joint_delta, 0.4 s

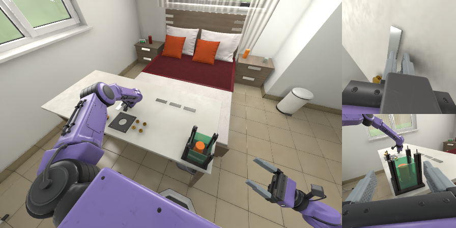R joints 124 111 24 121 151 65 -136, 356 -227 189, 28 96 4, 96 -28 0, 94. L joints 96 36 17 54 -72 -63 48, 555 620 24, -2 71 -71, 2 -71 -71, 14. Torso joints 758. Base. Camera 120 30 688, 58 25 -77, 40 -92 0

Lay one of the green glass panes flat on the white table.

R498501502501499500501500 L634530478620496445521503 B500500500
